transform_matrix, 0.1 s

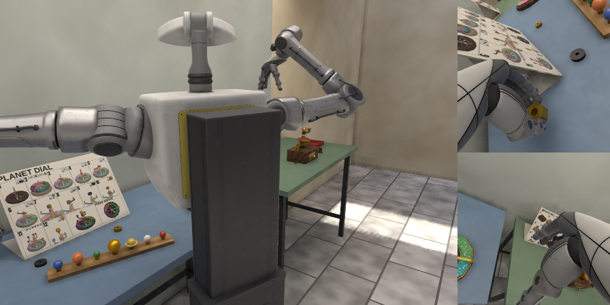R 409 -524 522, 0 0 -100, 100 0 0, 104, tips 9 -10 133, 25 112 135, 7 113 135, -11 113 131. L 480 574 66, 0 -1 -100, -28 96 -1, 24, tips 15 -30 134, 26 -70 135, 6 -71 136, -11 -45 63. Base. Camera -718 397 611, 82 -51 -26, -53 -85 -1
right matrix: 0.000 1.000 -0.002 0.409 1.000 0.000 0.000 -0.524 0.000 -0.002 -1.000 0.522; gripper: 0.104; thumb: 0.009 -0.010 0.133; index: 0.025 0.112 0.135; middle: 0.007 0.113 0.135; ring: -0.011 0.113 0.131
left matrix: -0.960 -0.280 0.003 0.480 -0.280 0.960 -0.010 0.574 0.000 -0.011 -1.000 0.066; gripper: 0.024; thumb: 0.015 -0.030 0.134; index: 0.026 -0.070 0.135; middle: 0.006 -0.071 0.136; ring: -0.011 -0.045 0.063
base: 0.000 0.000 0.000

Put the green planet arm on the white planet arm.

right matrix: 0.000 1.000 -0.002 0.408 1.000 0.000 0.001 -0.523 0.001 -0.002 -1.000 0.522
left matrix: -0.960 -0.279 0.002 0.480 -0.279 0.960 -0.011 0.574 0.001 -0.011 -1.000 0.114; gripper: 0.010; thumb: 0.016 -0.046 0.130; index: 0.024 -0.064 0.133; middle: 0.007 -0.063 0.132; ring: -0.011 -0.045 0.061
